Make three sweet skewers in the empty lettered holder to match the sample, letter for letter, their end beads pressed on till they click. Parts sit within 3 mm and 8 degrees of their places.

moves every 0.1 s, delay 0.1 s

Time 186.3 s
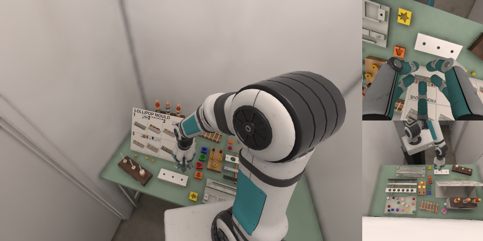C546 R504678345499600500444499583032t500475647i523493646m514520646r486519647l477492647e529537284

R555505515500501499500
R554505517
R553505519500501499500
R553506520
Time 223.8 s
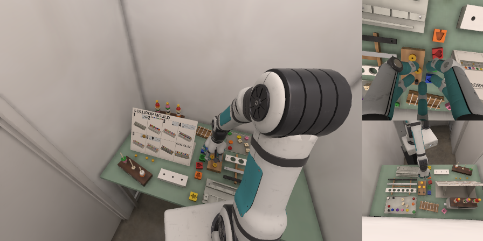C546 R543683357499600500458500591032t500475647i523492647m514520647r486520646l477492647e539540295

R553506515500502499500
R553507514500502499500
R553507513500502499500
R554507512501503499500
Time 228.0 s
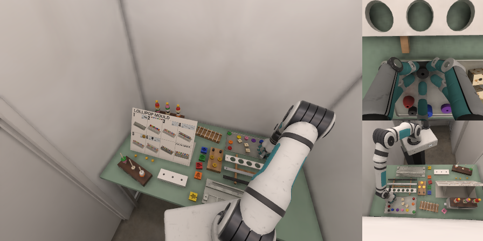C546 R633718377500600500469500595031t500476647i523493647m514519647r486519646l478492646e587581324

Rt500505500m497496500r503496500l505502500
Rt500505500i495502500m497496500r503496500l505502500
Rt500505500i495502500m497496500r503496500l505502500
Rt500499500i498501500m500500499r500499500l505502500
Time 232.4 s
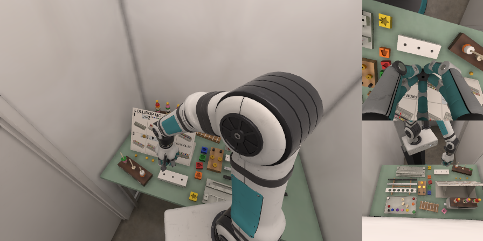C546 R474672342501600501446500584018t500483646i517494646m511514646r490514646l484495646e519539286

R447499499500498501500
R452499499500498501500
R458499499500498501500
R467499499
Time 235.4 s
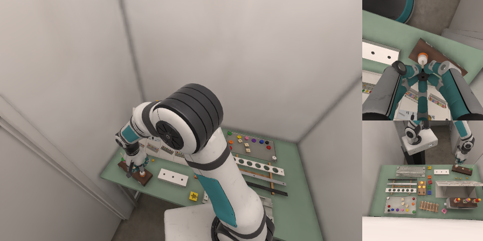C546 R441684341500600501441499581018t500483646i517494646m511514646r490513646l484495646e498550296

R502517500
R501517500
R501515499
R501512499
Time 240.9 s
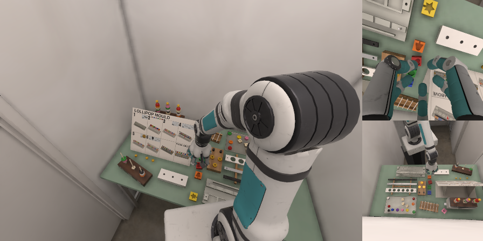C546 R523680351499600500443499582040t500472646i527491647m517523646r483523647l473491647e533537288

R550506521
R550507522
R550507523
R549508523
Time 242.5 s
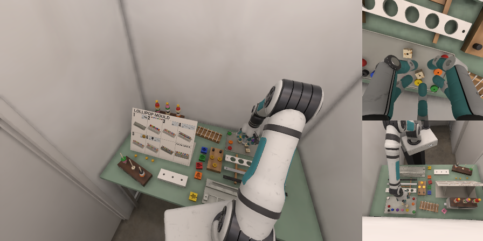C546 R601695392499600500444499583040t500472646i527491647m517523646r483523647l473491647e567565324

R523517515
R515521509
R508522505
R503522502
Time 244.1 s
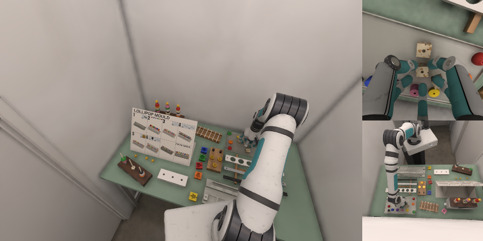C546 R609713397500600501444499583040t500472646i527491647m517523646r483523647l473491647e573580332

hold
hold
R500500499
R501502499
R501504498
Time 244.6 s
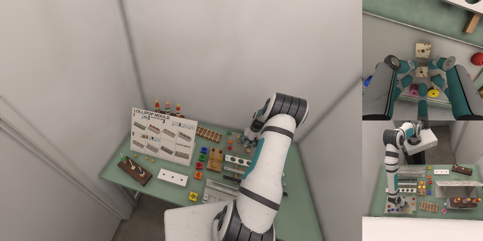C546 R608713397500600501444499583040t500472646i527491647m517523646r483523647l473491647e573580332

R501506498
R500507499
R500506500
R499503500
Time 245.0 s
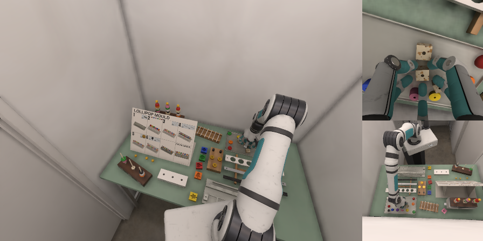C546 R609716397500600501444499583040t500472646i527491647m517523646r483523647l473491647e574582333

R499501499
hold
hold
hold
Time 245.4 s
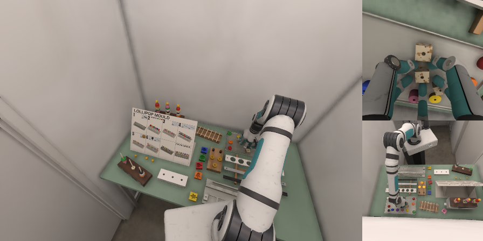C546 R609717397500600501444499583040t500472646i527491647m517523646r483523647l473491647e574582333

Rt500502501i496502500m498498501r502497500l504501500
Rt500504501i495502500m498497501r503495500l505502500
Ri495502500m497496500r503495500l505502500
Rt500506500i494502500m496495500r503495500l505502500
Rt500506500i494502500m496495500r504495500l506502500
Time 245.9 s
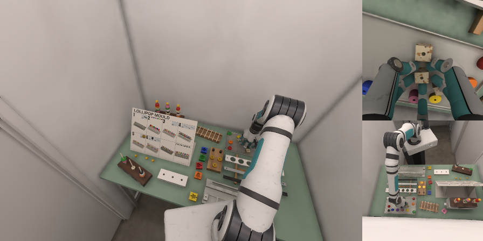C546 R609717397500600501444499583031t500476647i522493647m514520647r486518647l478493647e574582333

Rt500506500i494502500m497495500r504495500l506502500
Rt500501499i499500499m496495499r501499499l501500499
Rm496495500
Rt500506497i492503496m497496497r505493496l508502496
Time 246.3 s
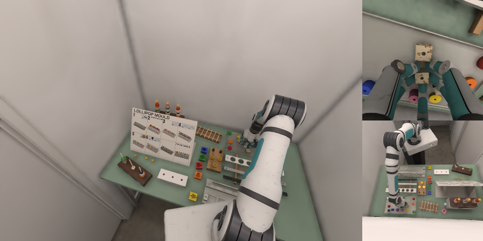C546 R609717397500600501444499583025t500478647i521493648m511515648r487518648l479493648e574582333

Rt500510496i487505494m495493495r508489494l514504494
Rt500511496i486505494m494492494r509488494l515505494
Rm493491494
Rr509487493
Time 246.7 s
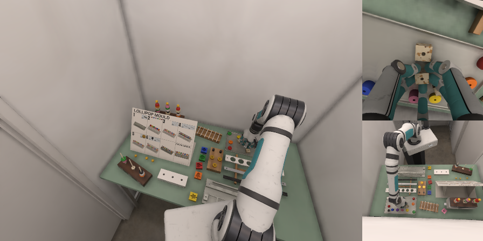C546 R609717397500600501444499583023t500481647i519493647m511515647r488517648l480494648e574582333

Rl514504493
hold
R500498499i487505493m492490493r509486492l515504492
R499495499i486505493
R499490499r509485492
R499484498t500510495i486506493l515505492
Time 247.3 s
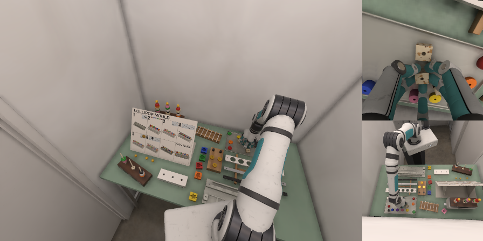C546 R609716397500600501444499583022t500481647i519493647m511515647r488517648l480494647e574581333

R499478497l516505492
R497473495500498500500m491490493r509485491
R492469492500496500500i485506492m491489493l516505491
R485467487499494500500l517505491
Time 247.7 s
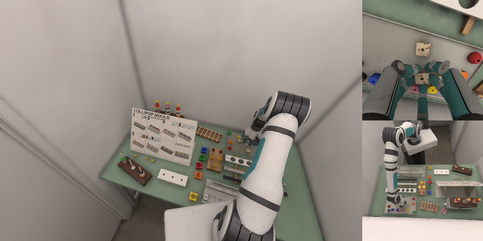C546 R608706396500600501443499582022t500481647i519494647m511515647r488517648l480494648e571573328

R475470482499493500500t500511495m491489492r510484491l517506491
R465476478500493500500t500511494i484507491m490488491r511484490l518506490
R458481475500493500500r511483490
R455484473500493500500t500511494
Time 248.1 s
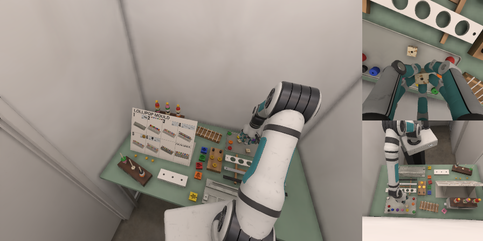C546 R596695388500600501435500576022t500481647i519494647m510515646r488517648l480494647e562560320

R455486473500493500500
R455486473499493501500
R455486473499492501500
R454487474500492501500
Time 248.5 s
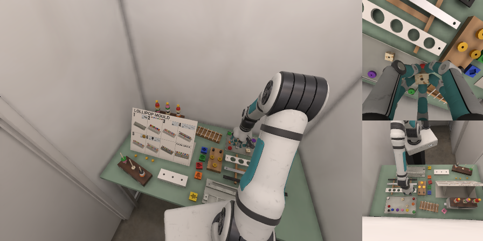C546 R577689377500600500427500568022t500482647i518494647m510515646r488517648l480494647e552549311

R454487474500492501500
R454487475499493500500
R454487476499493500500
R453487476500493501500i485507492r511483489l518507490
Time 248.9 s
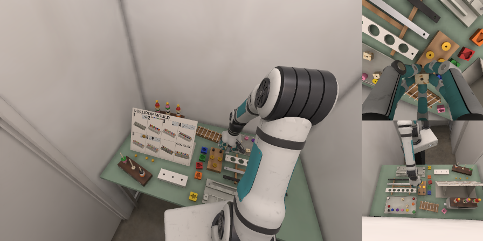C546 R557684367501600500420500560022t500482647i518494647m510515646r488517648l480494647e543542301

R453488476500492501500
R452488477500492501500
R452489479499493501500
R452489480499493501500
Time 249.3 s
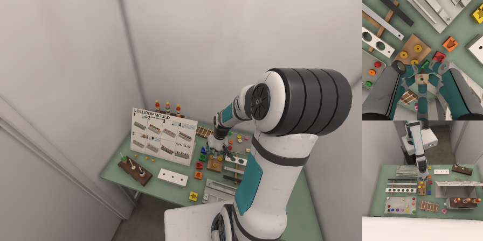C546 R536679358501600501413500550022t500482647i518494647m510515646r488517648l480494647e536538290

R451490481500492501500
R451491481500492501500
R450491482500493501500
R450491484499493501500
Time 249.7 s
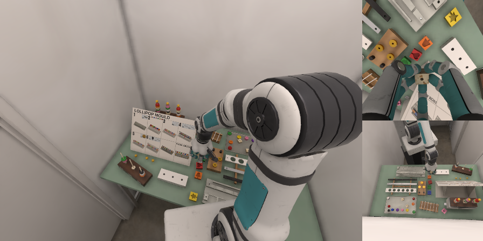C546 R515675350501600501408500540022t500482646i518494647m510515646r488517648l480494647e531536282

R449492487499492501500t499510495i486507493r511482489l518508490
R448493489500492501500
R447494491500492501500
R447495493499492501500
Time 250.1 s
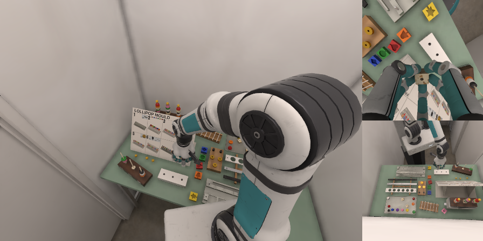C546 R492672344501600501404501529022t500482646i518494647m510515646r488517648l480494647e526537282

R447497495499493501500
R447498496500493501500
R447499498500492501500
R447499499500492501500
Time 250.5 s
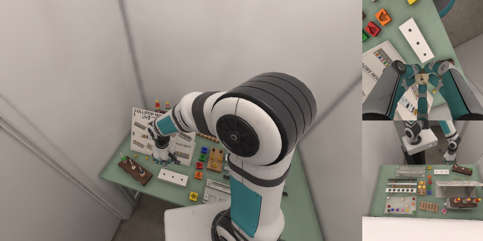C546 R470671342501600501402501518022t500482646i518494647m510515646r487517648l480494647e517539286

R450499500500493501500
R456499500500494501500
R464499499500495501500
R472499499500496501500t499509495i487507492m489489491
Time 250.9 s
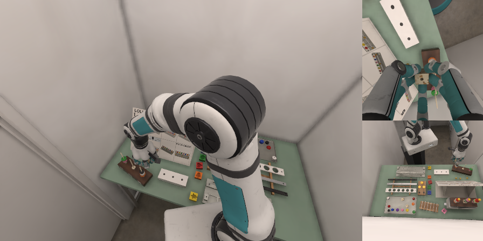C546 R449671342501600501400501508022t500482646i518494647m510515646r487517648l480494647e507543290

R480499499500497501500
R487499499500498501500
R493499499
Rt499509496i488507493m490489492r512482488l518509489
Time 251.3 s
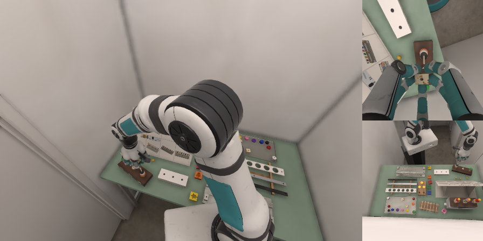C546 R441671342500600501400500504022t500482646i518494647m510515646r487517648l480494648e504545291

hold
hold
hold
hold
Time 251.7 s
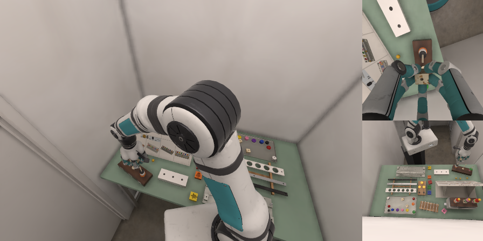C546 R440671342500600501400500504022t500482647i518494647m510515646r487517648l480494647e504545291

R503499499
hold
hold
Rt499509496i489507494
Rt499509496
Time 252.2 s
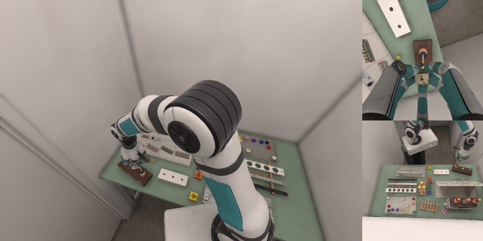C546 R441671342500600501400500504022t500482647i518494647m510515646r487517648l480494647e504545291

Rt499509496
R502500499500499500500t499509496
R502502498500498501500t499509496
R502506497501498501500t499509496r512481488
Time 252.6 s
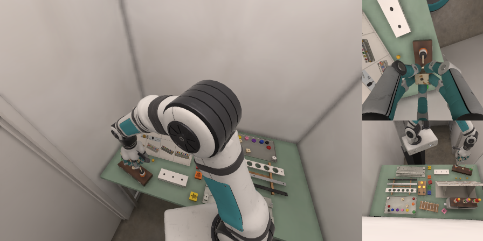C546 R441672341500600501400500503022t500482647i518494647m510515646r488517648l480494647e504545291

R503508496502497502500t499509496l518510489
R503510496t499509496
R502511498501498501500t499509496
R502512498t499509495i489508494
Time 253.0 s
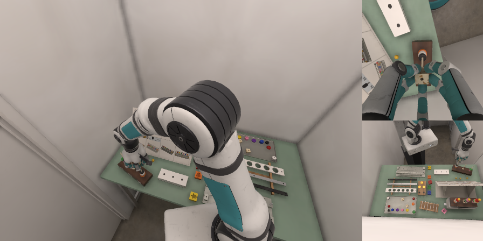C546 R441676341498600502400498500022t500482647i518494647m510515646r488517648l480494647e503546292

R501510499t499508495l518509489
R501508499t499508495
R501506499t499508496
R502505499t499508496
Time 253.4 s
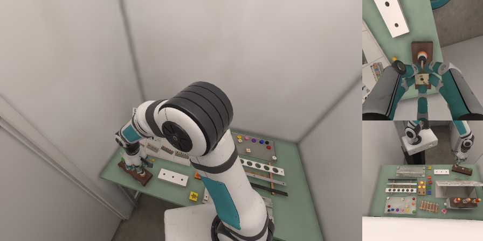C546 R442680340498600502400498499022t500482646i518494647m510515646r488517648l480494647e501547293

R501504500t499508496
R501502500t499508496i489507494
R501501499t499508496
R501500499t499508496
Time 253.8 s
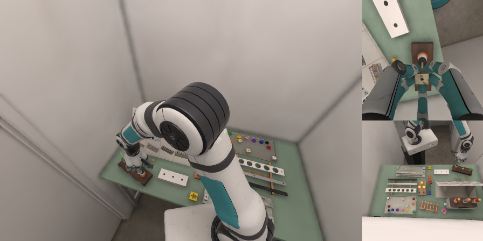C546 R442682340498600503400498499022t500482647i518494647m510515646r488517648l480494647e500548294

Rt499508496r512481487
Rt499508496i490508494
Rt499508496
Rt499508496
R501501499t499508496
R501505499t499508496
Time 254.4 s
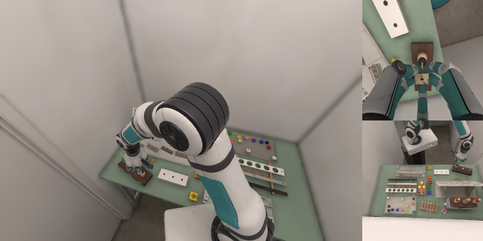C546 R441682340498600503400498499022t500482647i518494647m510515646r488517648l480494647e500548294

R501510499t499508496l518510489
R501514499t499508496
R501515500t499508496m489490492
R501515500t499508496
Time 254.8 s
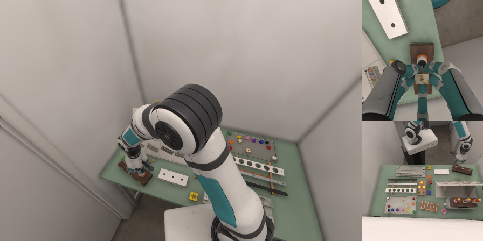C546 R441688340498600502400498499022t500482647i518494647m510515646r488517648l480494647e497550296

R501512500t499508496
R501509499t499508496
R502505499t499508496
R502503499t499508496
